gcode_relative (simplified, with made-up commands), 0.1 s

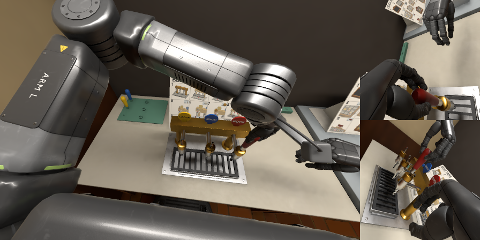R 251 -387 222, 14 38 -91, 31 86 40, 26, tips 15 26 124, 24 67 126, 7 68 126, -10 40 66, -21 39 60. L 278 -197 295, 1 2 -100, -50 87 1, 20, tips 15 -27 124, 23 -61 125, 6 -63 125, -11 -43 56, -22 -42 51. Base. Head 7 52. Camera 76 6 621, 60 8 -80, 12 -99 -1

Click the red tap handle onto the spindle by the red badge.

T1 G91 G1 X0.0 Y0.0 Z0.0 A0.0 B0.0 C0.0 S26.4
T2 G91 G1 X-0.7 Y0.1 Z-1.0 A0.0 B0.0 C0.0 S5.3
T2 M100 (thumb) -0.9 2.7 1.9
T2 M100 (index) 0.2 -2.2 1.2
T2 M100 (middle) 0.2 -1.0 0.9
